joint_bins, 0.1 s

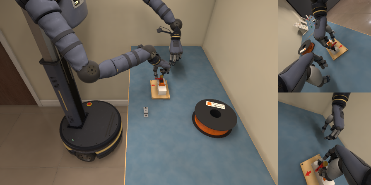R joints 35 21 -55 83 35 -53 7, 554 -33 86, 0 0 -100, 76 65 0, 19, tips 15 23 124, 15 70 125, 7 44 74, -10 41 66, -21 40 59. L joints 75 17 -117 44 -32 45 94, 619 93 102, 0 0 -100, -11 99 0, 26, tips 15 -27 125, 24 -67 126, 7 -68 125, -10 -40 66, -22 -39 59. Torso joints 829. Base. Camera 533 -863 729, -9 72 -69, 99 13 1

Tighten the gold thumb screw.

130 128 129 127 130 127 127 49 128 128 128 128 128 128 128 128 128 128 128 128 128 128 128 128 128 128 128 128 128 128 69 128 128 128 128 128 128 128 128 128 128 128 128 128 128 128 128 128 128 128
